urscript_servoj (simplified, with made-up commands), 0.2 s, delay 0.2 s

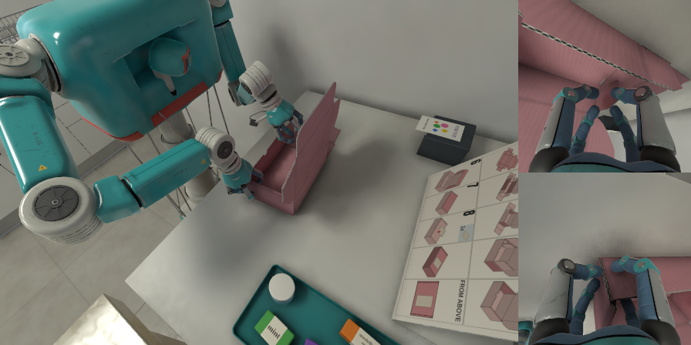R joints 61 35 -77 106 61 -69 28, 395 -63 34, 11 22 -97, 54 80 24, 23, tips 0 -13 116, 21 0 119, 0 23 120, -18 0 119. L joints 16 -2 -27 117 -21 -112 9, 422 154 86, 46 20 -87, -88 26 -40, 27, tips 0 20 121, 20 0 122, 0 -20 122, -20 0 122. Torso joints 501. Base. Camera 720 -349 605, -45 47 -76, 80 59 -11
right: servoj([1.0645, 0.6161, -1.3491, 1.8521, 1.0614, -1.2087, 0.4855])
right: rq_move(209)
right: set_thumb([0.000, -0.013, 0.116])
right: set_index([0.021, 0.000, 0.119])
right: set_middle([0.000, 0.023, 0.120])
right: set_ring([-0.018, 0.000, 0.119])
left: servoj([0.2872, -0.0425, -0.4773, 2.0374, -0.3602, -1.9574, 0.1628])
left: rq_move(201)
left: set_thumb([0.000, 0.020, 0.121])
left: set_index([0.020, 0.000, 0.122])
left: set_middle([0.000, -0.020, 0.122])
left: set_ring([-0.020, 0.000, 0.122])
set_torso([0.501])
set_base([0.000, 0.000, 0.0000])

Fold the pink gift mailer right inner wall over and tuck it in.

right: servoj([1.0631, 0.6160, -1.3489, 1.8514, 1.0614, -1.2074, 0.4874])
right: rq_move(239)
right: set_thumb([0.000, -0.011, 0.115])
right: set_index([0.006, 0.000, 0.111])
right: set_middle([0.000, 0.004, 0.110])
right: set_ring([-0.004, -0.001, 0.110])
left: servoj([0.3136, 0.0085, -0.5258, 2.0729, -0.2466, -1.9244, -0.0054])
left: rq_move(191)
left: set_thumb([0.000, 0.022, 0.123])
left: set_index([0.023, 0.000, 0.123])
left: set_middle([0.000, -0.022, 0.123])
left: set_ring([-0.022, 0.000, 0.123])
